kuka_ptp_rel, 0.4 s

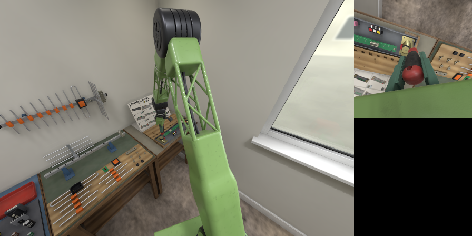R joints -7 31 116 0 32 122, 740 81 158, 0 0 -100, -91 42 -1, 32. Torso joints 615. Base. Camera 25 170 760, 79 -23 -56, -28 -96 0

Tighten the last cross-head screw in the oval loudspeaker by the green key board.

PTP_REL {A1 0.01, A2 -0.18, A3 -0.10, A4 0.01, A5 0.28, A6 -0.60}
GRIP(0.5)
